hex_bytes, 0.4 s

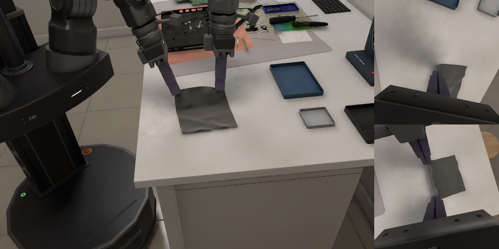R -74 491 730, 30 94 -15, 7 -18 -98, 2. L 48 495 741, -7 98 -18, 7 -17 -98, 2. Camera 1303, -5 65 76, 100 8 0

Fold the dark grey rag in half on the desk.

7945C097097D7F4881F4481D5DE96E96F8017E1FFF
